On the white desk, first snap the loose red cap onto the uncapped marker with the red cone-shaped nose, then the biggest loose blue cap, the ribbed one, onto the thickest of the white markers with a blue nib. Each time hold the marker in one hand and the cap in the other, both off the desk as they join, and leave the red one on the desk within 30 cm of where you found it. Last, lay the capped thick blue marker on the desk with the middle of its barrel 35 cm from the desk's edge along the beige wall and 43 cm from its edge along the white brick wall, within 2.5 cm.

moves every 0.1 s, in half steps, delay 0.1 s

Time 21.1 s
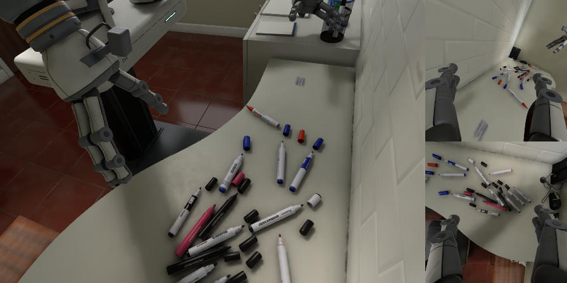C549 R469564311538590480478488403126t500425646i512574647m488574647e436517345 L566583430502507400403476496126t500575645i512426647m488426647e541573493

R499498502 L499498502
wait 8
Rt500501500i500499500m500499500 L498498499t500499500i500501500m500501500
R504502508497492503500t500509500i500491500m500491500 L499500497504498501500t500491500i500509500m500509500
R511508516494484506500t500512500i500488500m500488500 L498504493509496503500t500488500i500512500m500512500
R525520534490470511500t500511500i500489500m500489500 L498512487518494508500t500489500i500511500m500511500
R535530547488458517500t500508499i500490499m500490499 L498518480525492513500t500491500i500511500m500511500
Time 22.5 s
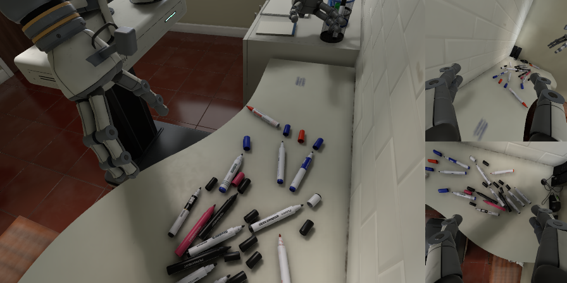C549 R472566315537591480490483402109t500436646i512562647m488562647e439518348 L566585428505514401404473492110t500564646i512437647m488437647e539571491

R548538558487450519500t500507500i500489500m500489500 L498524474532490513500t500493500i500511500m500511500
R558544561485446518500t500506500i500489500m500489500 L499528472534488513500t500494500i500511500m500511500
R562546561485444518500t500506500i500488500m500488500 L497528470532484513500t500494500i500511500m500511500
R564546561487444519500t500507500i500489500m500489500 L497528470532482511500t500494499i500511497m500511497
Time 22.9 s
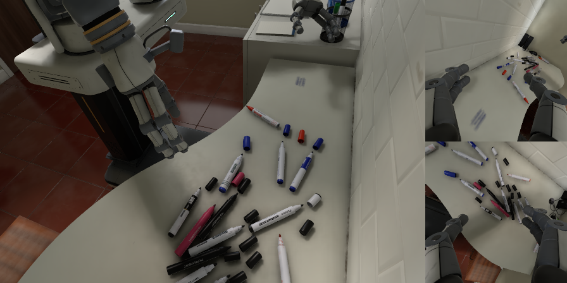C549 R481575326531593483525475407091t500443646i512552647m488552647e450525357 L566591423509534407408468479092t500557646i512448647m488448647e536565483

R563546563490444518500t500507500i500489500m500489500 L497530470532482511500t500493499i500511493m500511493
R561546569490444518500t500508500i500488500m500488500 L498530468530482510500t500492500i500512488m500512488
R556546573491444516500t500509500i500488500m500488500 L498530468528482509500t500491498i500511486m500511486
R550546578492444516500t500509500i500488500m500488500 L496530469529480508500t500491494i500504493m500504493
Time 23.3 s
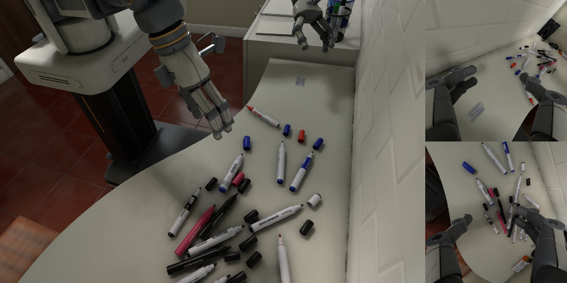C549 R495585340524596487564474427070t500451646i512538647m488538647e463531366 L566598416518555418414468460068t500549645i512463638m488463638e532560472

R545546580493444515500t500509500i500488500m500488500 L496530469529478508500t500491491i500503495m500503495
R543546580493444515500t500509500i500488500m500488500 L496530467529476508500t500490488
R543546580495444515500t500512500i500493500m500493500 L498530468528476505500t500496494
R546546578497442516500t500512500i500494500m500494500 L498530468528476503500t500497495
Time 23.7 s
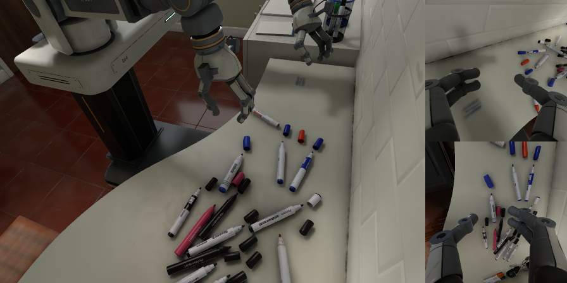C549 R504595356518598490590480461045t500462646i512525647m488525647e474538377 L566605410526572435424474441051t500536635i512468631m488468631e528559458

R549546575497442514500t500512500i500496500m500496500 L497528470527476503500t500498496
R552546572498442512500t500506500i500498500m500498500 L497526472527474503500t500497497
R554546571500442513500t500510497i500490497m500490497 L497522478525474500500t500497502i500504499m500504499
R554546571500442513500t500504500i500499500m500499500 L497516482523476499500t500501502i500500499m500500499
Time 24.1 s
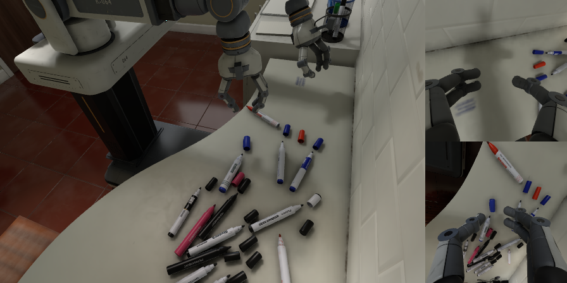C549 R515606372511599494599489502029t500474646i512521647m488521647e487546387 L566612404534583456436486424048t500533630i512468631m488468631e524559443

R550546565501442511500t500509497i500494498m500494498 L497508489518482497500t500498499i500501499m500501499
R542544556503442509500t500517494i500489496m500489496 L498504493511488497500t500500497i500498500m500498500
R530542542503444509500t500501501i500503501m500503501 L499500497
R520538528503448509500
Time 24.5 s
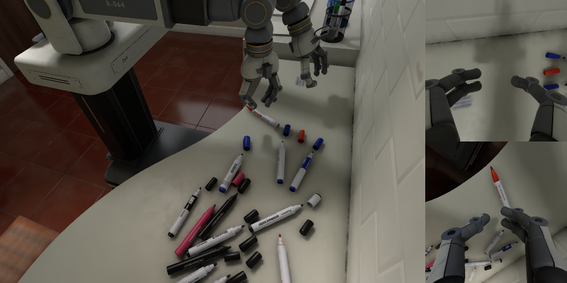C549 R525617386503600498588498548005t500488642i512511644m488511644e499554394 L566614402540587470446496416047t500532630i512469630m488469630e522559436

R509528516503460505500t500491504 L499498502500498500500
R503518505503474503500i500504501m500504501
R499508502
L498496499
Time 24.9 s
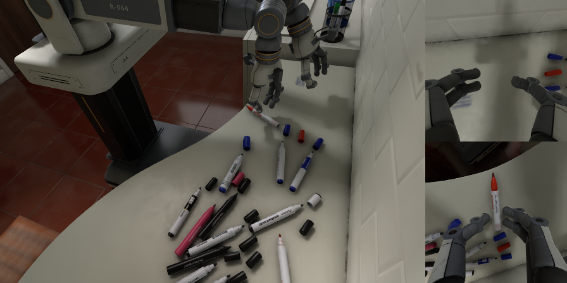C549 R526622388500600500576500565022t500480646i512519647m488519647e502558394 L566614402540587470446496416047t500533630i512468630m488468630e522559436

R497496501500500500500
R498496499
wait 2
R497496501 L497498501
R497494501 L497496503
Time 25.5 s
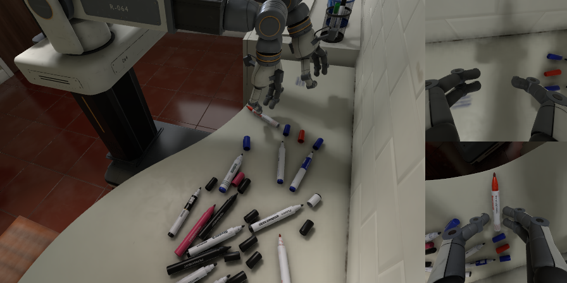C549 R526622388500600500576500565022t500480646i512519647m488519647e502557394 L566614402540587470446496416047t500533630i512468630m488468630e522559436

L497496501
hold
hold
R500500500
R500504500
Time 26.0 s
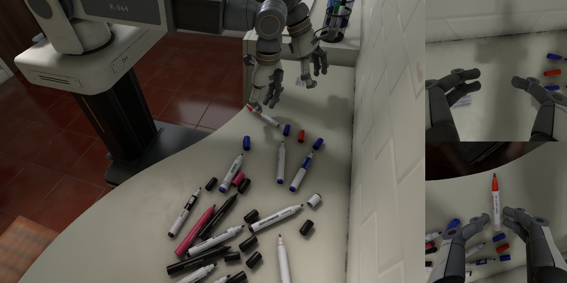C549 R526622388500600500576500565022t500480646i512519647m488519647e502557394 L566614402540587470446496416047t500533630i512468630m488468630e522558436

R501506498
R498506499
R498508499
R497510501
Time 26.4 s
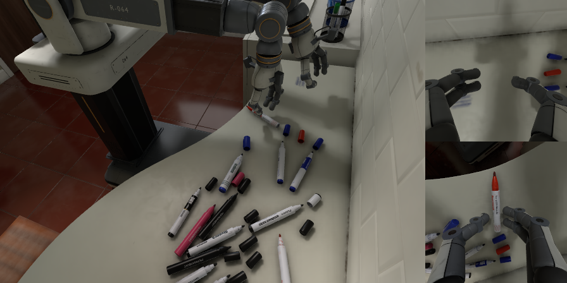C549 R526624387500600500576500565022t500480646i512519647m488519647e502559394 L566614402540587470446496416047t500533630i512468630m488468630e522558436

R499510502
R499508502
R500508500
R498508499
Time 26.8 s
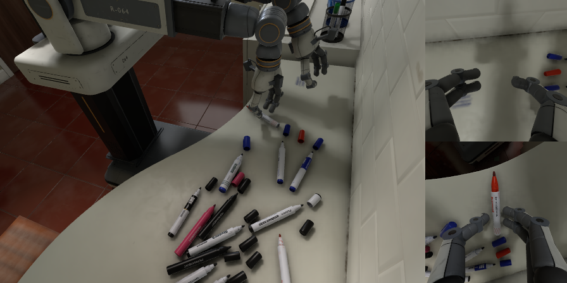C549 R527626388500600500576500565022t500480646i512519647m488519647e503561394 L566614402540587470446496416047t500533630i512468630m488468630e522558436

R498508499
R497508501
R499508502
R499508502
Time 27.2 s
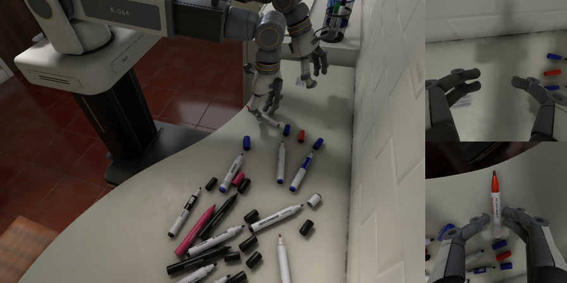C549 R527628388500600500576500565022t500480646i512519647m488519647e503563394 L566614402540587470446496416047t500533630i512468630m488468630e522558436

R498508499
R498508499
R499508502
R499508502
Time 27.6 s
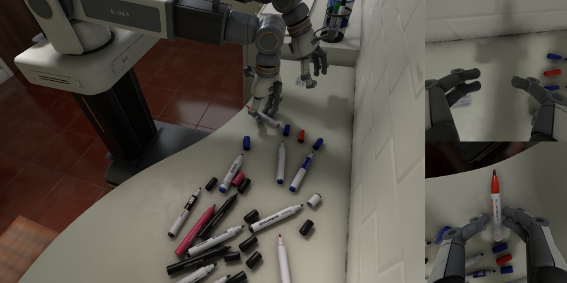C549 R527630387500600500576500565022t500479646i512519647m488519647e503564394 L566614402540587470446496416047t500533630i512468630m488468630e522558436

R497498501
hold
R500498500
hold
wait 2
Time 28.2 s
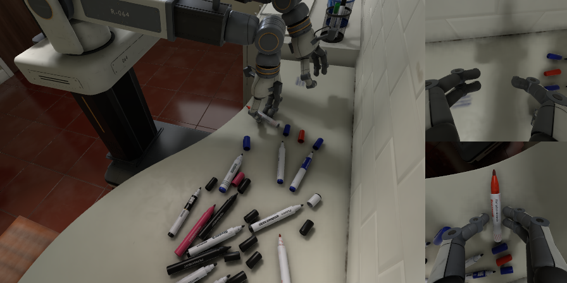C549 R527630387500600500576500565022t500479646i512519647m488519647e503564394 L566614402540587470446496416047t500533630i512468630m488468630e522558436

Rt500504500i500496500m500496500
Rt500505500i500495500m500495500
Rt500505500
R497500501t500505500i500495500m500495500
Rt500505500i500495500m500495500
Rt500501500i500499500m500499500
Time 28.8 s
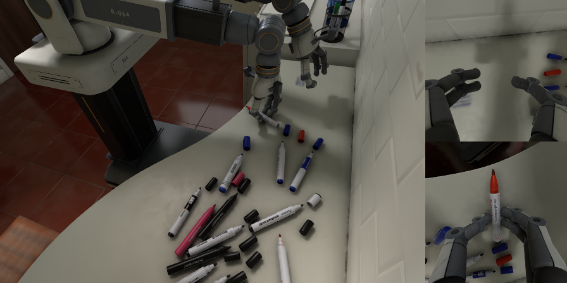C549 R526630387500600500576500565013t500484646i512514647m488514647e503564394 L566614402540587470446496416047t500533630i512468630m488468630e522558436

Rt500505498i500497498m500497498
Rt500509496i500494497m500494497
Rt500511495i500492497m500492497
Ri500492497m500492497
hold
Rt500510496i500492497m500492497
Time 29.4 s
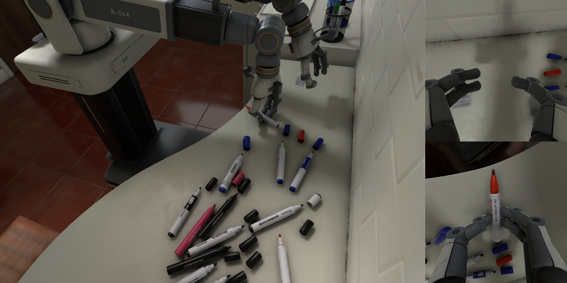C549 R526630387500600500576500565011t500486645i512514646m488514646e503564394 L566614402540587470446496416047t500533630i512468630m488468630e522558436

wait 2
R499486502 L494498492501500498500
R499470497501498498500 L490500480501500496500
R501450477504494495500 L484504461504498495500
R502438450507490492500 L477506444504498493500
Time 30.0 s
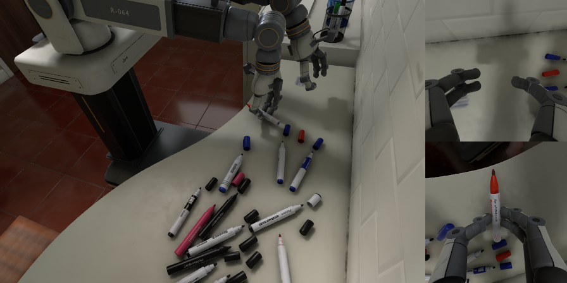C549 R527625386501600501575498566011t500486645i512514646m488514646e502560392 L564615398542586472447498415047t500533630i512468630m488468630e520559431

R505442415513482485500 L470508427505498491500
R505454390518474479500 L466508419505498491500
R508466376522468473500 L465508415505498491500
R508470376521466469500 L467510417503498491500
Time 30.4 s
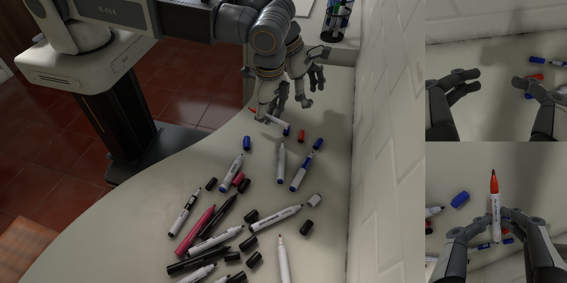C549 R529615365514598515561480577011t500486645i512514646m488514646e498553368 L558617382548584476448505415047t500533630i512468630m488468630e513562415

R506474382520466466500 L469514422504496489500
R504476394518468466500 L470516431506496489500
R504480413514470465500 L475520447505498491500
R504484432511472466500 L484524465503498492500
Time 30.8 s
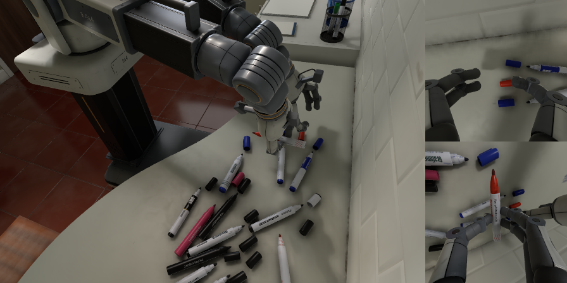C549 R531610343532589533534457584011t500486645i512514646m488514646e493554339 L552621367555581480451512414047t500533630i512468630m488468630e506567400

R500490456509480473500 L493522483502498494500
R501492473506488483500 L496516494501500496500
R499494489503494491500
hold
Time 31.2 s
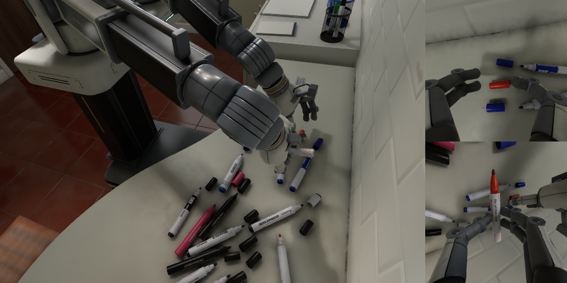C549 R531609336540582542518449584011t500486645i512514646m488514646e490556328 L551625365557580481452514414047t500533630i512468630m488468630e504571397

L499496502500500500500
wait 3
R499498504 L501496504
hold
R501496504
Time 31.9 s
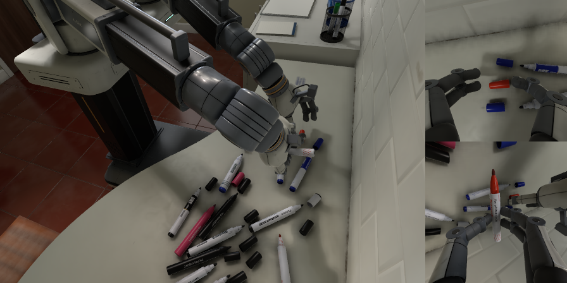C549 R531609336540582542518449584011t500486645i512514646m488514646e489556329 L552624365557580481452514414047t500533630i512468630m488468630e504571397

hold
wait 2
L497498501
L494502498
L493506496
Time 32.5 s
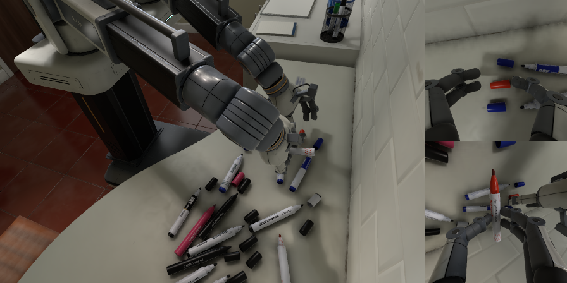C549 R531609336540582542518449584011t500486645i512514646m488514646e490556329 L551625365557580481452514414047t500533630i512468630m488468630e504571397

L493506496501502498500
L495506496
L496506499
L497508501
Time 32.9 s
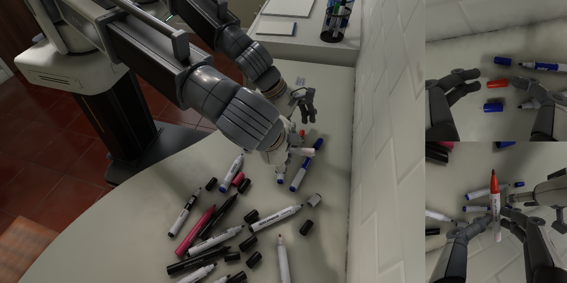C549 R531609336540582542518449584011t500486645i512514646m488514646e490556329 L551627364558580481451515414047t500533630i512468630m488468630e503573396

L499508502
L499508502
L499508502
L499508502
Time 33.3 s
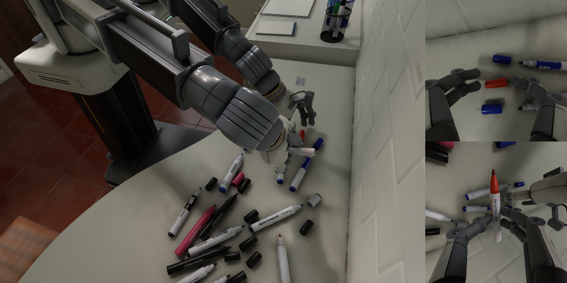C549 R531609336540582542518449584011t500486645i512514646m488514646e490556329 L550629364558580481451515414047t500533630i512468630m488468630e503575396

L499508502
L499508502
L497508501
L497508501
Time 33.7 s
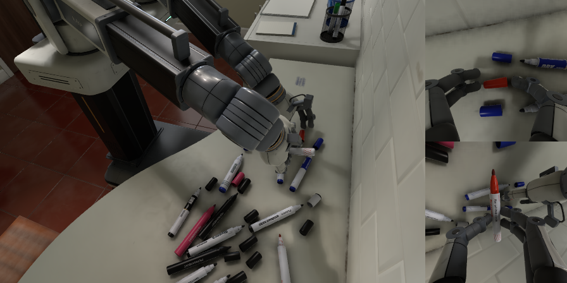C549 R531609336540582542518449584011t500486645i512514646m488514646e490556329 L551631364558579481451515414047t500533630i512468630m488468630e503577396

L497508501
L499496502
hold
hold
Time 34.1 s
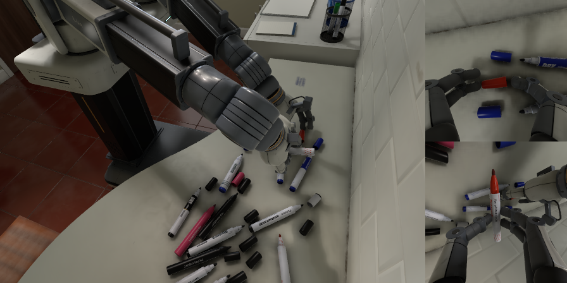C549 R531609336540582542518449584011t500486645i512514646m488514646e490556329 L550632364558580481451515414047t500533629i512468630m488468630e503577396

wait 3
L499498502t500498500i500503500m500503500
Lt500489500i500511500m500511500
Lt500499500i500501500m500501500
L499498502t500496499i500503500m500503500
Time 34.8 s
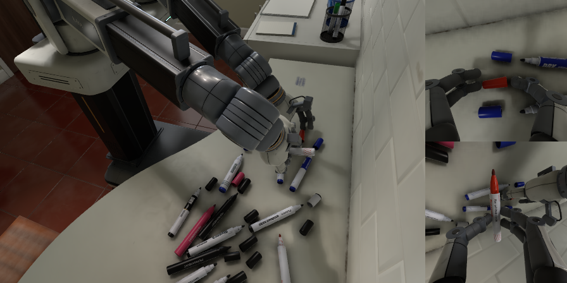C549 R531609336540582542518449584011t500486645i512514646m488514646e490556329 L551632364558580481451515414036t500527630i512474630m488474631e503577396

Lt500496498i500503499m500504499
hold
hold
Lt500496499i500503500m500505499
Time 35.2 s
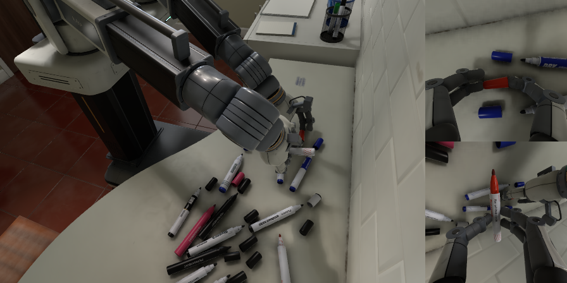C549 R531609336540582542518449584011t500486645i512514646m488514646e490556329 L551632364558580481451515414034t500526629i512477630m488474630e503577396

R498496499 L497496501t500495499i500503500
R494496492 L497482501m500506499
R491498482 L497468508499500502500t500495498
R490498480 L492454535501496511500i500501499m500507498
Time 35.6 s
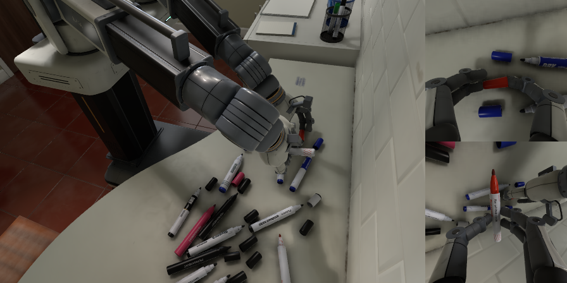C549 R531609334540582542518449584011t500486645i512514646m488514646e489556327 L550629364557580481451515414032t500526630i512479630m488474631e503575397

R491496482 L487452570501492522500t500494498i500501500
R495496490 L483474602506486540500
L483500614509480556500
L486522599513474563500
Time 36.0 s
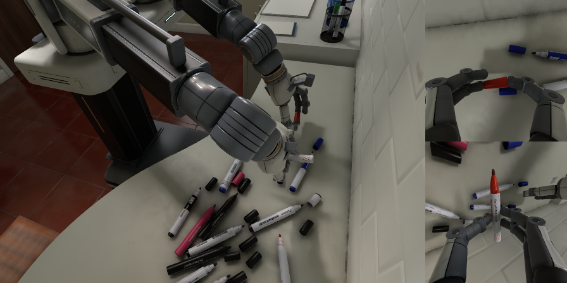C549 R530609331540582542518448584011t500486645i512514646m488514646e488556325 L547624380541590487455507411031t500525630i512480629m488474631e510564409

L489534570515474562500
L496534537513480549500
L500526513510488533500
L501518504505494516500
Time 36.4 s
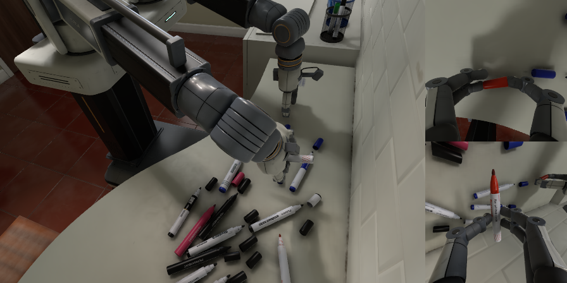C549 R530609331540582541518449584011t500486645i512514646m488514646e488556325 L545631392505600499469501405031t500525630i512480629m488474631e526567410

L499512502
L497508501
L498506499t500496498m500506499
L500506500t500499500m500502500
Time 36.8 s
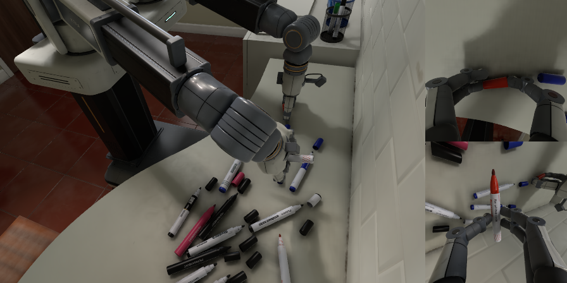C549 R530609331540582541518449584011t500486645i512514646m488514646e488556325 L545634392500600501470501405031t500525630i512480629m488473631e528568410

Lt500501500i500499500m500499500
Lt500503500i500498500m500498500
Lt500504500i500496500m500496500
Lt500505501i500495500m500495501
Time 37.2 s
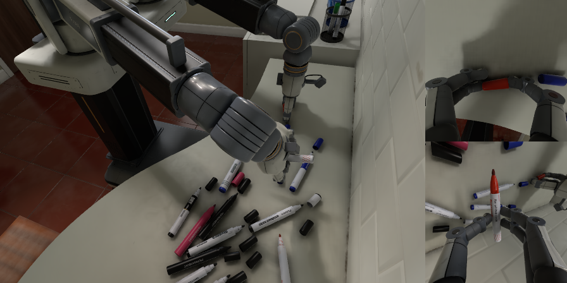C549 R530609331540582541518449584011t500486645i512514646m488514646e488556325 L545634392500600501470501405034t500526629i512478629m488473630e528569410

Lt500508502i500491501m500492504
Lt500508502i500492501m500492504
Lt500508502m500491505
Lt500506500m500491504
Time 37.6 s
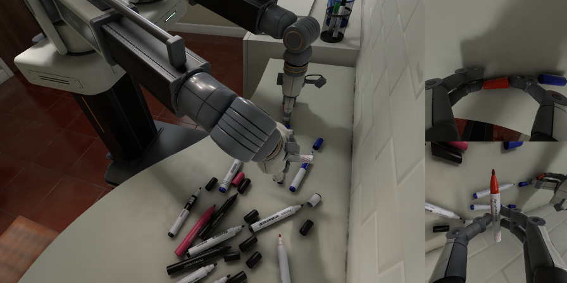C549 R530609331540582541518449584011t500486645i512514646m488514646e488556325 L545634392500600501470501405045t500532630i512471630m488470631e528569410

L499502502m500491504
L499494504t500502499i500499500m500491504
L499486504t500498499m500490504
L495476503t500496500
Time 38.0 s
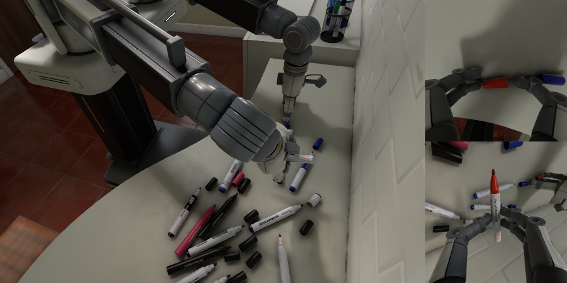C549 R530609331540582542518449584011t500486645i512514646m488514646e488556325 L545633392500600501470501405053t500537630i512469630m488464634e528568410

L491472503500506500500t500493500i500504500m500504497
L491480503500536500500t500487500i500510500m500515495
L495492503500570500500i500507500m500516496
L499496502500588500500i500505500m500513498
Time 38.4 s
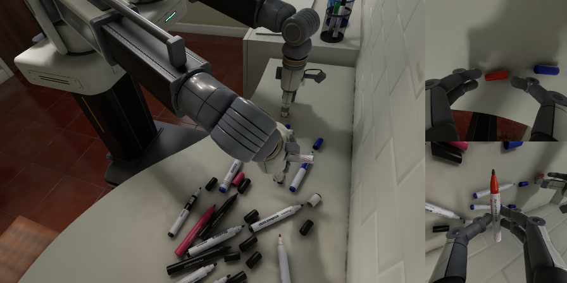C549 R530609331540582542518449584011t500486645i512514646m488514646e488556325 L543629393500600501454501411039t500527630i512474630m488469632e526565410

L500496500500592500500m500498499
L499496502499592502500t500496499i500503500m500497499
L499498502499592502500t500503500i500501500m500502499
L499498502500592500500t500501499i500501499m500506499
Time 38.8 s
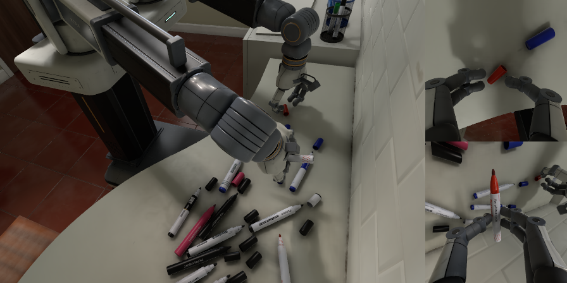C549 R530609331540582542518449584011t500486645i512514646m488514646e488556325 L543629393500600501409500458029t500521629i512478630m488472631e527564410

L497498501500588500500t500500499i500502499m500508499
L497498501500556500500t500497499i500503499m500507499
Lt500501501i500500501m500500501
Lt500499500i500501500m500501500
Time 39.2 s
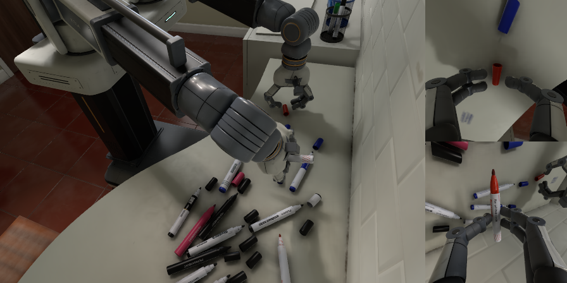C549 R530609331540582542518449584011t500486645i512514646m488514646e488556325 L543629393500600501400500507024t500521628i512480629m488480630e526565410

L499496502500500500500t500501501i500499501m500499501
hold
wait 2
L497498501497500501500
L495498503
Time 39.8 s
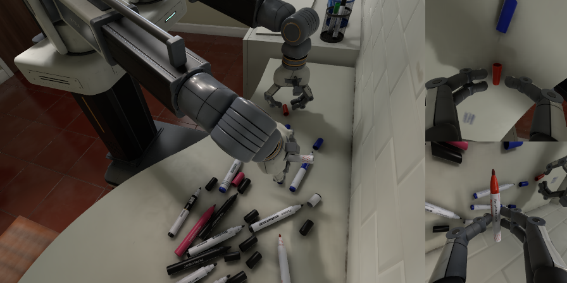C549 R530609331540582542518449584011t500486645i512514646m488514646e488556325 L543629393500600500400500507026t500522629i512479630m488479631e526564410

L495502503
L496506501
L497508501
L499508502
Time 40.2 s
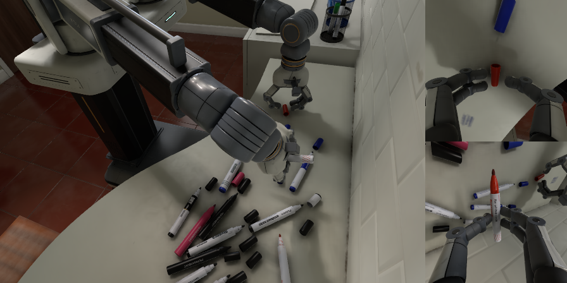C549 R530609331540582542518449584011t500486645i512514646m488514646e488556325 L543631393500600500400500507026t500522629i512479630m488479631e526566411

L499508502
L499508502
L499508502
L499508502
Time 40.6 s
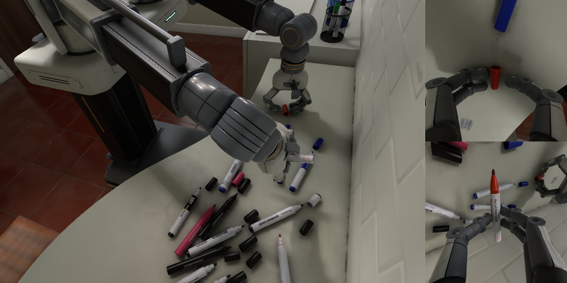C549 R530609331540582541518449584011t500486645i512514646m488514646e488556325 L543633393500600500400500507026t500522629i512479630m488479631e526568411

L497508501
L498506499
L498508499
L499496502m500499500
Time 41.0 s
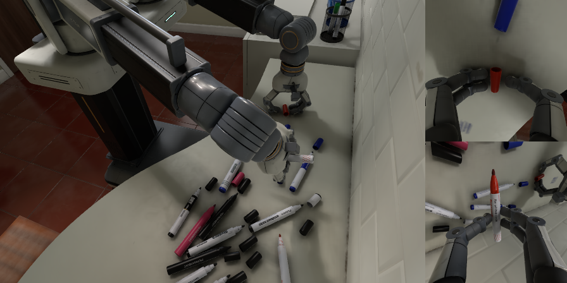C549 R530609332540582541518449584011t500486645i512514646m488514646e488556325 L543634393500600500400500507025t500522629i512479630m488480630e526569411

Lm500499501
hold
L497498501
hold
hold
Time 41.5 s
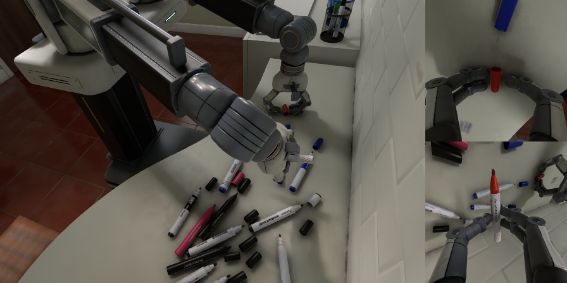C549 R530609331540582541518449584011t500486645i512514646m488514646e488556325 L543634393500600500400500507026t500522629i512479630m488479631e526569411

Lt500495500i500505500m500505500
hold
L499500502t500495500i500505500m500505500
Lt500497500i500505500m500505500
Lt500498500i500505500m500505500
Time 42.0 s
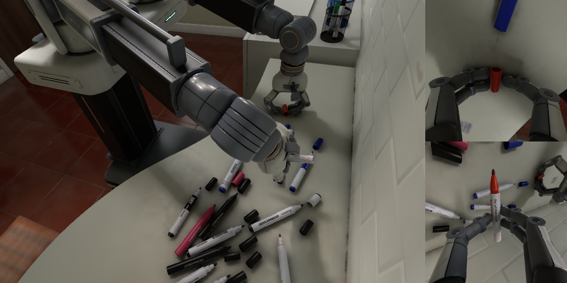C549 R530609331540582541518449584011t500486645i512514646m488514646e488556325 L543634393500600500400500507016t500517629i512484630m488484630e526569411

Lt500498500i500505500m500505500
Lt500502500i500502500m500505500
Lt500500499m500501499
Lt500496497i500502498m500502498
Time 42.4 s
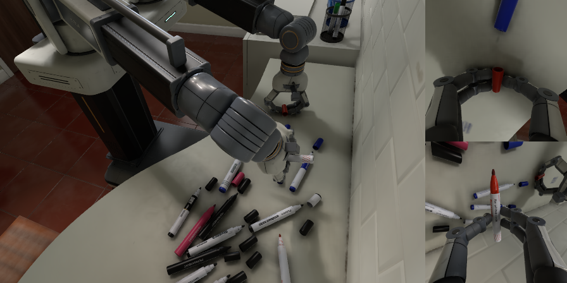C549 R530609331540582541518449584011t500486645i512514646m488514646e488556325 L543634393500600500400500507013t500518629i512487631m488488631e526569411

Lt500492496i500504497m500503497
Li500504498
Lt500493497i500506498m500505498
hold
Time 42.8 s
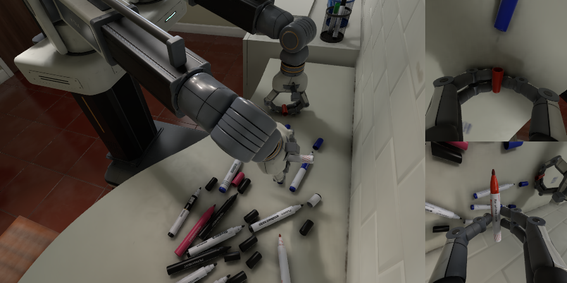C549 R530609331540582542518449584011t500486645i512514646m488514646e488556325 L543634393500600500400500507011t500516628i512487629m488488629e526569411

hold
R503496511t500518492i500485494m500485494 L498492499t500489494i500510496m500510496
R507496523t500528484i500476488m500476488 L498484499t500482489i500515492m500515492
R515496543t500532480i500473486m500473486 L497470501496492501500t500481487i500516490m500516491
